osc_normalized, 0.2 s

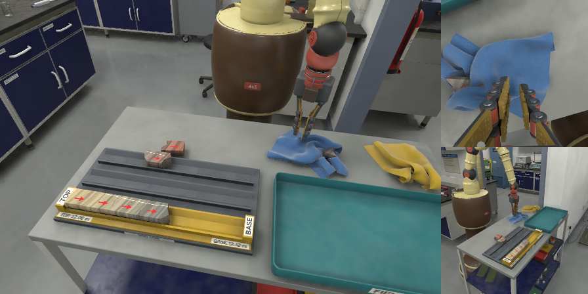R 434 164 78, 0 0 -100, -31 -95 0, 15. Base. Camera 1110 5 583, -74 -9 -67, -15 99 3

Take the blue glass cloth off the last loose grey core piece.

[-0.087, 0.045, -0.073, -0.005, -0.003, -0.184, 0.25, 0.000, 0.000, 0.000]
